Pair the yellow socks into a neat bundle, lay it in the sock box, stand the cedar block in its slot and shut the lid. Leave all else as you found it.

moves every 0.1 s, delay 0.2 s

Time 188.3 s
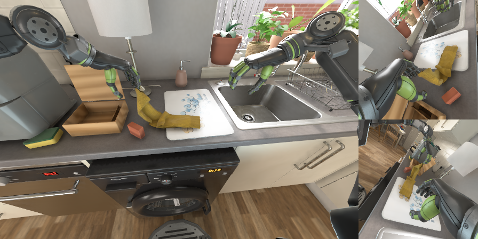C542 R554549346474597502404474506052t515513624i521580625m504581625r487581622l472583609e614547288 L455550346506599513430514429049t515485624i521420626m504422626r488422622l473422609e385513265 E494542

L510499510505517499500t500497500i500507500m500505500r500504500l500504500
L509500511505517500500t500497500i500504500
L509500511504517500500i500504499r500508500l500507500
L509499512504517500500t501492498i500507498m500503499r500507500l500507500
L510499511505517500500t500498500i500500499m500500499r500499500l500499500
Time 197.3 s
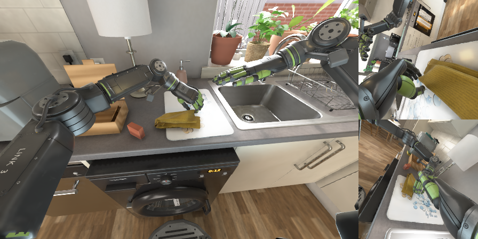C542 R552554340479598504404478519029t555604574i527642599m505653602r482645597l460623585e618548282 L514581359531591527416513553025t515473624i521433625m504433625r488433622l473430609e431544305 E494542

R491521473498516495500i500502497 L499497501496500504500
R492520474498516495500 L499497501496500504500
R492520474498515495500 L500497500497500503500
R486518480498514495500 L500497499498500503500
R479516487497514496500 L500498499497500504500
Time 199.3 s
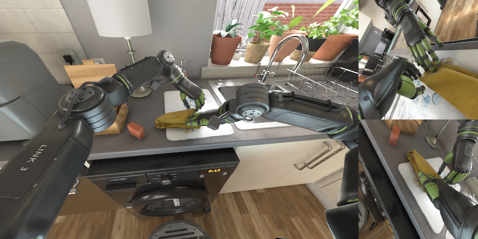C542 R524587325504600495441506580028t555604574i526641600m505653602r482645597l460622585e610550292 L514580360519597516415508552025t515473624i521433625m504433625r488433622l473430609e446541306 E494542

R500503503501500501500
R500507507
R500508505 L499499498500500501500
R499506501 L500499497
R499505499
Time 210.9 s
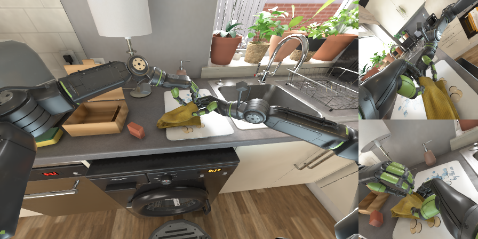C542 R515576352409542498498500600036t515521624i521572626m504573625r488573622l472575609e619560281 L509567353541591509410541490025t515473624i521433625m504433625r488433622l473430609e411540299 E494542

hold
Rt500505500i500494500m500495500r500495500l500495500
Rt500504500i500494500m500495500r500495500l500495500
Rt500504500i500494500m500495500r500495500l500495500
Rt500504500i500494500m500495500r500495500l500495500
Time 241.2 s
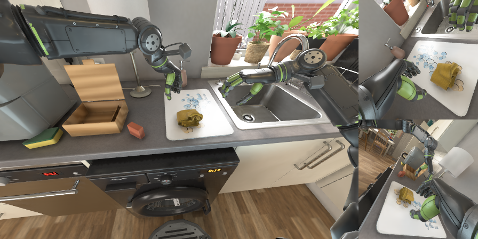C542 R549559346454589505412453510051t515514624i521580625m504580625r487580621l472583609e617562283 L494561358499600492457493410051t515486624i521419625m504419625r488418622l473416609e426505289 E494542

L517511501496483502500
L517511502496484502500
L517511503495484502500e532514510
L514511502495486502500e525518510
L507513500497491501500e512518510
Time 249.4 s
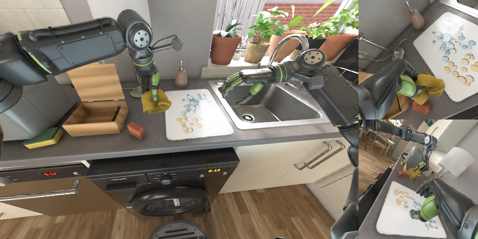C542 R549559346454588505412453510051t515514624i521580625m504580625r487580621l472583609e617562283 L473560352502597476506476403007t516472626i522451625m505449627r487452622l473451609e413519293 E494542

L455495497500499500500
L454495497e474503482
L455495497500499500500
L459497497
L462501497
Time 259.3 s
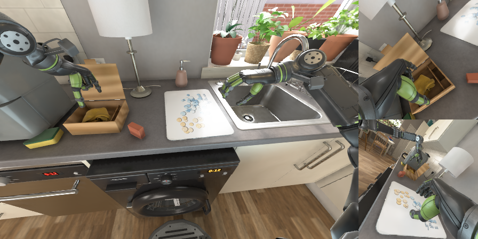C542 R549559346454589505412454510051t515514624i521580625m504580625r487580621l472583609e618562283 L418557346501600496499496400062t515504625i515399625m506457574r490460566l479461559e376530264 E494542

L521503491502482497500t500494501i500507501m500500499r500500499l500500499
L521503490501482497500t500504499i500496499m500500501r500500501l500500501
L522503490501482498500
L522503491502482498500
L522504491502483497500
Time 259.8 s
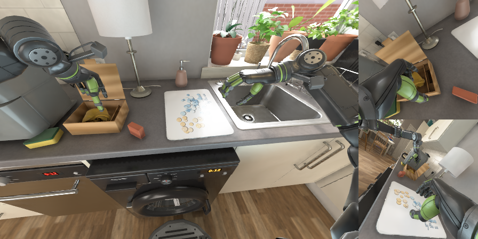C542 R549559346454589505412453510051t515514624i521580625m504580625r487580621l472583609e617562283 L430559342507600501531499405052t515499625i515408627m506456573r490460565l479461559e379527267 E494542

L521508491502483497500
L518511491502483498500e516491514
L518512492501484498500
L518511492501484498500
L518512492501484498500
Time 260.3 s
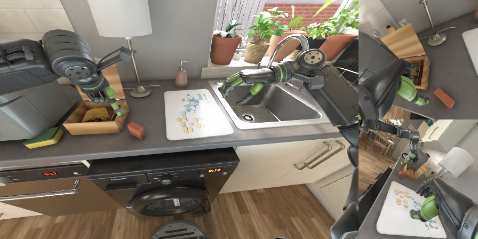C542 R549559346454589505412453510051t515514624i521580625m504580625r487580621l472583609e617562283 L442563338510599508560500420059t515503624i515403626m506456574r490460566l479461560e386522274 E494542

L518512493502484499500
L518512493502484499500e524490516
L517513492501484498500e525486512
L510513494501490498500e516493508
L503515497e506503506
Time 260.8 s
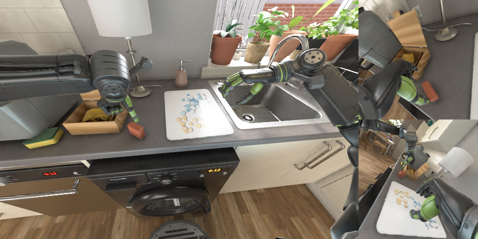C542 R549559346454589505412453510051t515514624i521580625m504580625r487580621l472583609e617562283 L452570335509599513581500441059t515503624i515403626m506456574r490460566l479461560e398519283 E494542

L499510498
L498504499500500500500
hold
hold
L501508498t500497500i500503500
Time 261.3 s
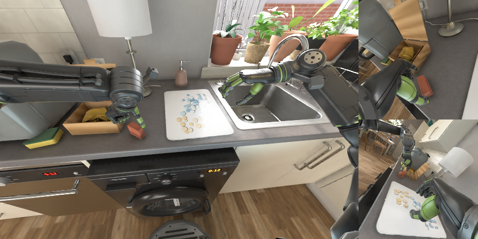C542 R549559346454589505412453510051t515514624i521580625m504580625r487580621l472583609e617562283 L455576333509598515586500449059t515503624i515403626m506456574r490460566l479461560e402518286 E494542

L501517498499500500500t500495501i500504501l500500499
L500516499t500498500i500502500l501500500
L500510499t500494501i500505501m500500499r500500499l500500499
L500506499t500501499i500500499m500500501r500500501l500500501
L500505499t500495500i500503500m500500499r500500499l500500499
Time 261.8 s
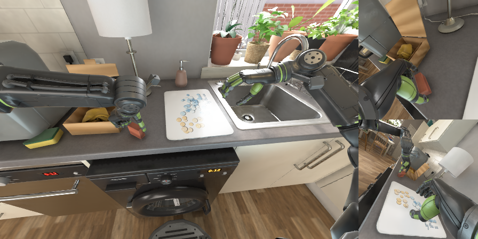C542 R549559346454588505412453510051t515514624i521580625m504580625r487580621l472583609e617562283 L455581333509599514586499449053t515500625i515406626m506456574r490460566l479461559e402520288 E494542

L500503499t500502499i500496499m500500501r500500501l501500500
Lt500503500i500497500
Ll500500501
Lt500495500i500504500
Lt500495500i500503500
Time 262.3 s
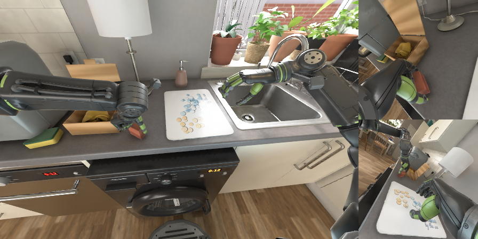C542 R549559346454588505412453510051t515514624i521580625m504580625r487580621l472583609e617562283 L456584333509599514586499449054t515500624i515405626m506457575r490460566l479461559e402522289 E494542

Lt500496500i500503500r500500499
Lt500496500i500503500
Lt500496500
Lt500496500i500503500
Lt500496500i500503500
Lt500496500i500503500
Lt500496500i500503500
Lt500501500i500499500
Lt500494500i500506500m500500499r500500499l500500499
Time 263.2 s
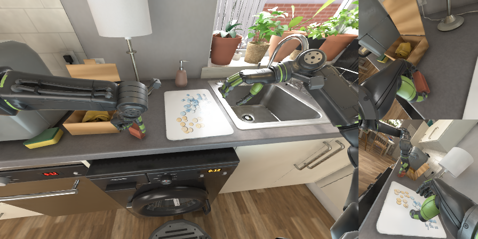C542 R549559346454588505412453510051t515514624i521580625m504580625r487580621l472583609e617562283 L456584333509599514586499449040t515490624i515413626m506457575r490460566l479461560e402522289 E494542

Lt501487499i501513499m500500497r500500497l501500497
Lt501483498i501517499
Lm500500497r500500497l501499497
Lt501482498i501518499m500500497r500500497
Li501518498m500500497r500500497l500500498
Lm500500497r500500497l500500498
hold
Lm500500497r500499497l500499498
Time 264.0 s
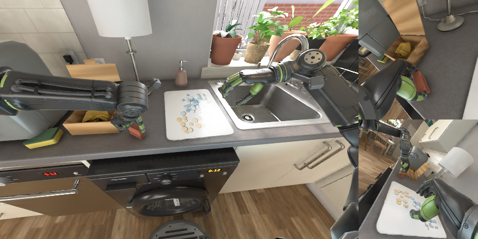C542 R549559346454588505412453510051t515514624i521580625m504580625r487580621l472583609e617562283 L456584333509599514586499449037t515488624i515415626m506456569r490460561l479460555e402522289 E494542

L498499498
Lm500500497l500499498
L498499499
Lm500499498r499499499
hold
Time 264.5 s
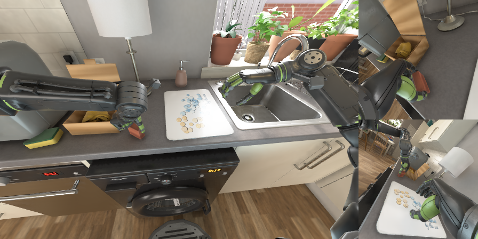C542 R549559346454588505412453510051t515514624i521580625m504580625r487580621l472583609e617562283 L455584333509599514586499449037t515488625i515416625m506456565r490459557l478459552e402522289 E494542

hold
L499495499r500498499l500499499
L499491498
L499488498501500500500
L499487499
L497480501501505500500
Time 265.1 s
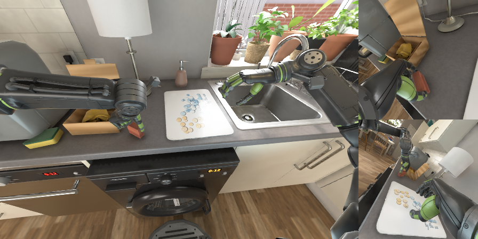C542 R549559346454588505412453510051t515514624i521580625m504580625r487580621l472583609e617562283 L455582333509599514586500449037t515488625i515416625m506455563r490457556l478458551e402521288 E494542

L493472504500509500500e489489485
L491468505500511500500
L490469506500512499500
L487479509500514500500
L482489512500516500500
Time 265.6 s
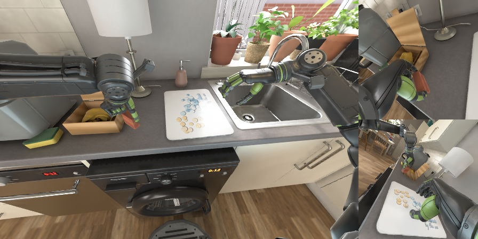C542 R549559346454588505412453510051t515514624i521580625m504580625r487580621l472583609e617562283 L453568335511598514578500438037t515488625i515416625m506455563r490457556l478458551e398517283 E494542

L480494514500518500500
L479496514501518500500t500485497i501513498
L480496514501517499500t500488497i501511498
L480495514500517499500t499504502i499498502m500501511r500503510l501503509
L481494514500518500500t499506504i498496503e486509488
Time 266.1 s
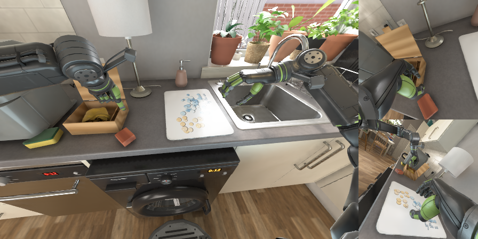C542 R549559346454588505412453510051t515514624i521580625m504580625r487580621l472583609e617562283 L444564342515598510556500417005t516466622i517437623m506455563r490457556l478458551e387521275 E494542

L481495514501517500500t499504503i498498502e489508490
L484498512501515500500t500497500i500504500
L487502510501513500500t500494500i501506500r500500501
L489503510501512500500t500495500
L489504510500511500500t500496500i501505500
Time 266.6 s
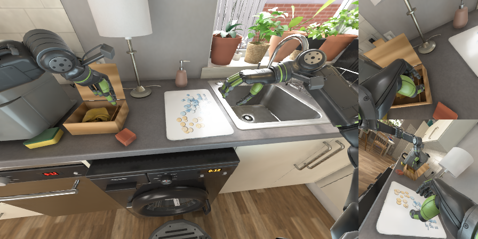C542 R549559346454589505412453510051t515514624i521580625m504580625r487580621l472583609e617562283 L435562350517598505528500404006t515468624i515438625m506456574r490460566l479461560e380527269 E494542

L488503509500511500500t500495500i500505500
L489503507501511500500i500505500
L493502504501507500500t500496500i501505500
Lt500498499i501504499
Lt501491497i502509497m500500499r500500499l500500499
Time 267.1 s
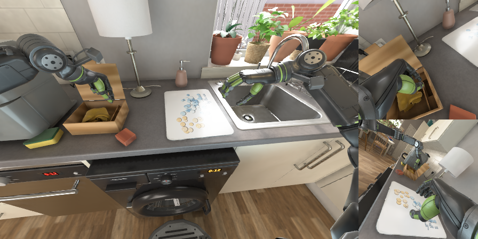C542 R549559346454589505412453510051t515514624i521580625m504580625r487580621l472583609e617562283 L429565355518598501508500400000t515461625i516445626m506456574r490460566l479461560e378532268 E494542

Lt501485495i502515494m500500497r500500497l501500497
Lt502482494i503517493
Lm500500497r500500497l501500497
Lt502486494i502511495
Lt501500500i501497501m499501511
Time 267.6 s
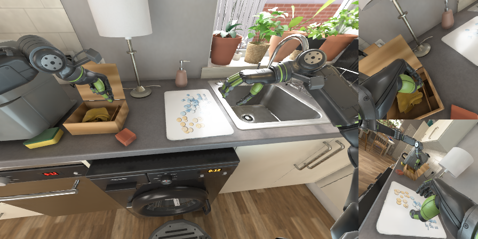C542 R549559346454589505412453510051t515514624i521580625m504580625r487580621l472583609e617562283 L429565355518598501507500400000t515457624i516448625m506456571r490460563l479461557e378532268 E494542

Lt500525504i501473504m499493533r500500501l500500501
Lt498539503i504457501m499457551r500500502
Lt500546499i503459498m501444540r500499503l500500502
Lt501531495i503474495m501456517r500500502l500500502
Lt501519496i504485496m501479501r500500502
Lm500488499l500500502
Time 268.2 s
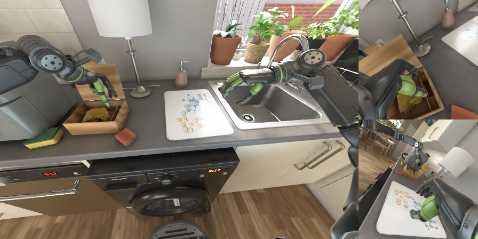C542 R549559346454589505412453510051t515514624i521580625m504580625r487580621l472583609e617562283 L429565355518598501507500400064t514494627i519409628m506420624r490460564l479461557e378532268 E494542

hold
Lm500495500
L501498497500504501500t500491501i501503500m500506500
L503498495501510503500m500506500
L505497493502514505500t500492501m500506500
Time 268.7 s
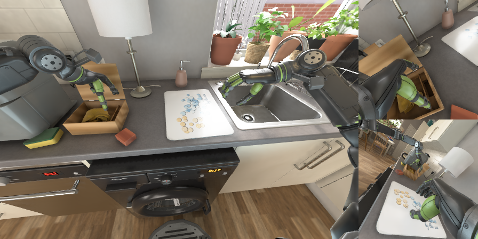C542 R549559346454589505412453510051t515514624i521580625m504580625r487580621l472583609e617562283 L429565355518598501507500400096t515512623i523397625m506395625r490460566l479461560e378532268 E494542

L505497491502515506500m500505500
L505497491503515506500t500498500
L505498491503515505500i500493498m500501500e498499496
L506497491502515505500t500494501i500495499m500502501l500500499
L505496491502515506500t500500501i500497498m500501500l501500500
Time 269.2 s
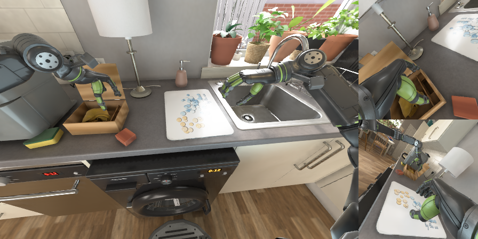C542 R549559346454589505412453510051t515514624i521580625m504580625r487580621l472583609e617562283 L431564352509600502483503401083t515502624i524405627m506404625r490460566l479461560e377533267 E494542

L505497491502515506500t500501500
L505498491502515505500i500502499
L505497491502515505500t500503499i500502500
L505497492502515505500t500495501i500503501m500503501r500500499l500500499
L505498491502515506500t501500500i500502500m501500500r500500501l499500500
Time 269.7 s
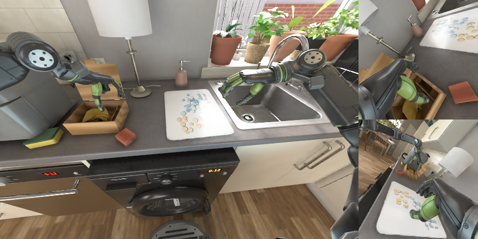C542 R549559346454589505412453510051t515514624i521580625m504580625r487580621l472583609e617562283 L433563348499600504456504410082t515501625i524402625m506405625r490460566l479461560e376533266 E494542

L505497491502515506500t500501500m500499500
L505496490502515505500r500500501
L505497490502516505500l501500500
L504499490503515505500e498500497
L503502490505515503500e496503494
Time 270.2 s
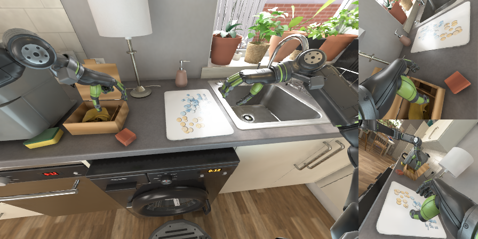C542 R549559346454589505412453510051t515514624i521580625m504580625r487580621l472583609e617562283 L436562344491599510432501426081t515501625i523405625m506405625r490460567l478461560e376534266 E494542

L503504490507516502500e494507492
L503504489507516501500
L503503489506515501500
L503504490506515501500
L504504490507516502500
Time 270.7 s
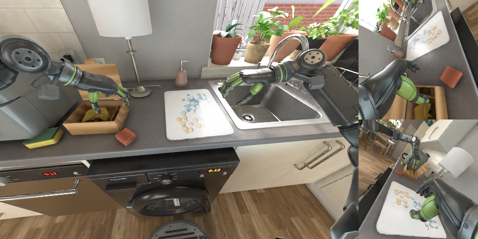C542 R549559346454589505412453510051t515514624i521580625m504580625r487580621l472583609e617562283 L438563339490597523414503450082t515502625i523405625m506405625r490460567l479461560e374536263 E494542

L504504489507516502500
L504503489506516501500
L503504490506515501500
L502504491507515501500
L503505490507516502500
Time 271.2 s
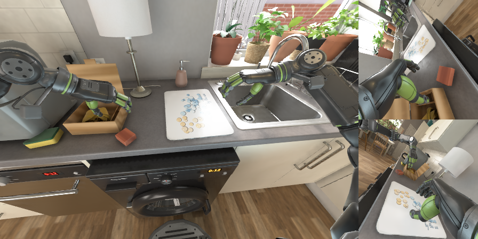C542 R549559346454589505412453510051t515514624i521580625m504580625r487580621l472583609e617562283 L440565335496593537403504478082t515502625i523405625m506405625r490460567l479461560e371541260 E494542

L502504490506516502500
L502504491506515502500e498504496
L503504490507515501500e498503495
L503503489507516501500e498503495
L501506490506515501500
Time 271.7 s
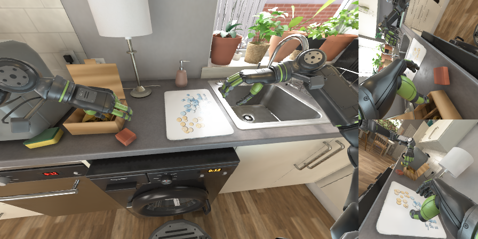C542 R549559346454589505412453510051t515514624i521580625m504580625r487580621l472583609e617562283 L442568331505588548400502507082t515502625i523405625m506405625r490460567l479461560e370544257 E494542

L499511493505514499500
L498514495505513498500
L497515496505512498500
L498515496505512498500
L499514496504513498500
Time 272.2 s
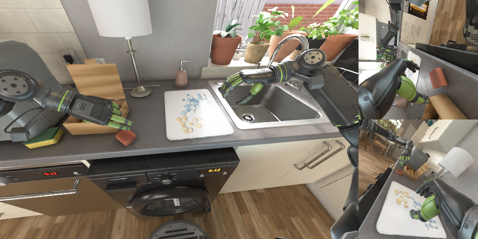C542 R549559346454589505412453510051t515514624i521580625m504580625r487580621l472583609e617562283 L443572327519581555406500534082t515502625i523405625m506405625r490460567l479461560e368548254 E494542

L499514495504513498500
L499515495505512498500
L498511496504509498500
L499505498502505499500
hold
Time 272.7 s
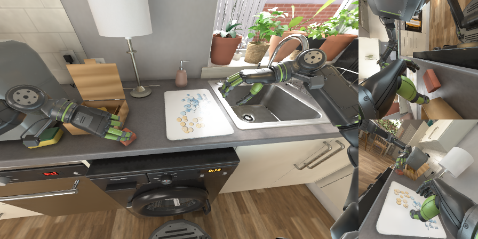C542 R549559346454589505412453510051t515514624i521580625m504580625r487580621l472583609e617562283 L443581325535576555416500554082t515502625i523405625m506405625r490460567l479461560e367553253 E494542

hold
hold
L500504498t500499500i500501500m500501500r500500499
L500509497t500493501i500504501m500504500r500500498l500500499
L499512496499501500500t500498500i500502500m500502500r500500499l500501500
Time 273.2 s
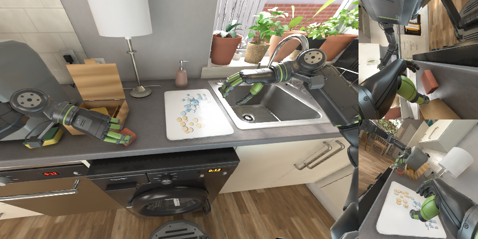C542 R549559346454589505412453510051t515514624i521580625m504580625r487580621l472583609e617562283 L443582325539574555419499558082t515502625i523405625m506405625r490460566l479461560e367554253 E494542

L500512497t500492500i500504500m500504500r500499498l500500499
L500509498t500501500i500499500m500501500r500500501l500500501
L500506498t500503499i500498500m500498500
L500505498
L501505499
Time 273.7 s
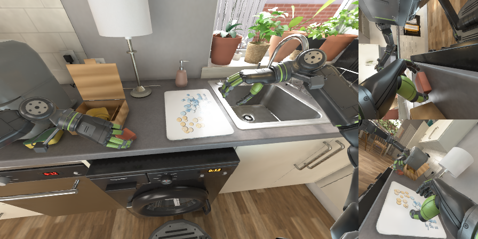C542 R549559346454589505412453510051t515514624i521580625m504580625r487580621l472583609e617562283 L443588324539575554419500559073t515496625i523407626m506409625r490460565l479461559e367555252 E494542

Lt500501500
L500500499
hold
hold
L499498501501501500500
L499498502t500495500i500504500m500505500
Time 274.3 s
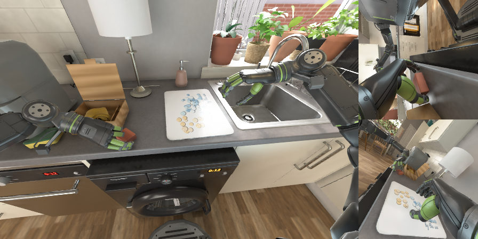C542 R549559346454589505412453510051t515514624i521580625m504580625r487580621l472583609e617562283 L443590324539575554419500559079t515500624i523406626m506406625r490460566l479461560e367556252 E494542

hold
Lt500495500i500504500m500505500
Lt500495500i500504500m500505500
Lt500495500m500505500
Lt500496500i500504500m500505500
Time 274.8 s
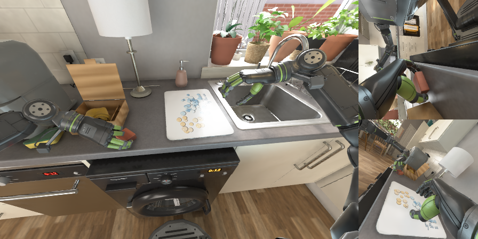C542 R549559346454589505412453510051t515514624i521580625m504580625r487580621l472583609e617562283 L443590324540574554420500560068t515495624i523411626m506412625r490460566l479461560e367556252 E494542

Lt500496500i500504500m500505500
Lt500501500i500504500m501500500
Li500504500m500499500
Lt500496500i501500500m500502500
Lt500489500i500502500m500505499r500499498l500500498
Lt501483499i500505500m500508499r500500497l501500497
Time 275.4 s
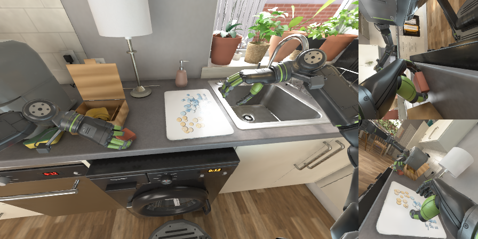C542 R549559346454589505412453510051t515514624i521580625m504580625r487580621l472583609e617562283 L443590324539574554420500559061t515493624i524417626m506416625r490460566l479461560e367556252 E494542

hold
Lt501485499i499507500m500509499r500500497l501499497
Lr500500497
Li499507499l500500498
Lr499500497l500500498
hold
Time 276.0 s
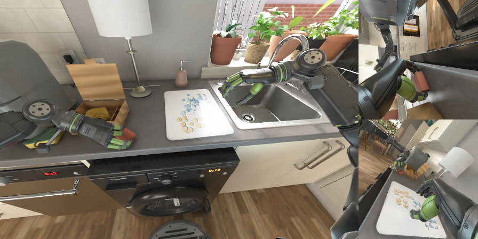C542 R549559346454589505412453510051t515514624i521580625m504580625r487580621l472583609e617562283 L443590324539574554420500559058t515490625i524416626m506417626r491460562l479460556e367556252 E494542

Lr500499497l500499498
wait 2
L500496500r499499499l500499498
L500493500
L500492500
L500493500r500499499e500496501
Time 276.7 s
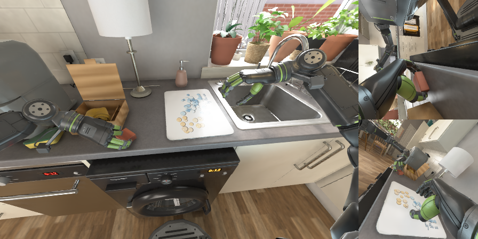C542 R549559346454589505412453510051t515514624i521580625m504580625r487580621l472583609e617562283 L443590324539574554420499559058t515490625i523417625m506417626r490459557l479459552e367556252 E494542

L500495500e500495501
L500497500501500499500
hold
hold
hold
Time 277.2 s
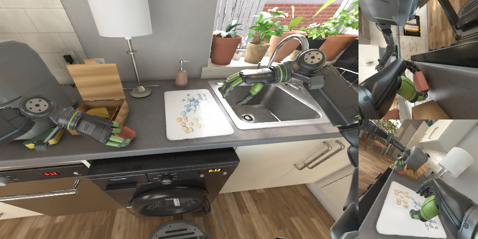C542 R549559346454589505412453510051t515514624i521580625m504580625r487580621l472583609e617562283 L443587325540574554420500560058t516490625i523417625m506417626r490458556l478458551e367554253 E494542

L504494500499499501500
L507488502498497501500
L509486503498497501500
L509486502498497502500
L509485502499497502500
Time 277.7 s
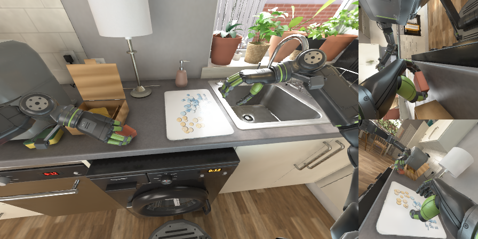C542 R549559346454589505412454510051t515514624i521580625m504580625r487580621l472583609e617562283 L444585325538575554418500558058t516490625i523417625m506417626r490458556l478458551e368554254 E494542

L508486502498496501500
L507489503495493501500
L506492503492489501500
L505494503491487502500
L505494503491486502500
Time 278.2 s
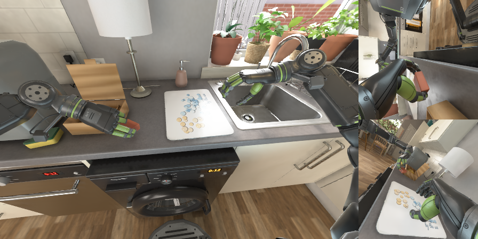C542 R549559346454589505412453510051t515514624i521580625m504580625r487580621l472583609e617562283 L449578327532579553414501551058t516490625i523417625m506417626r490458556l478458551e370551259 E494542

L505494504491486502500
L505494504491487502500e506488510
L505494504491487502500
L505492504491486502500
L504493504491486502500
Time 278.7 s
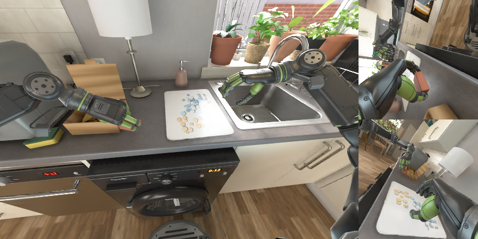C542 R549559346454589505412453510051t515514624i521580625m504580625r487580621l472583609e617562283 L451576329518588545405504530058t516490625i523417625m506417626r490458556l478458551e372546263 E494542

L504494504491487501500
L504494504491487501500
L505494505490486502500
L505493505491486502500
L504494504491487502500e509486509
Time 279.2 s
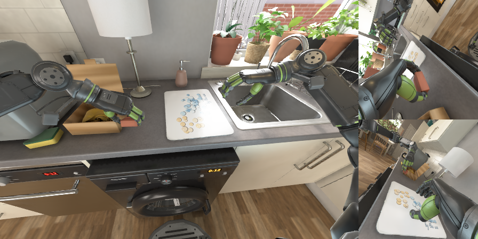C542 R549559346454589505412453510051t515514624i521580625m504580625r487580621l472583609e617562283 L453574332504595530400504502058t516490625i523417625m506417626r490458556l478458551e376541268 E494542

L501494504491487499500
L498495505491486496500
L496495506492486495500
L496494506492486495500
L496494506492486495500
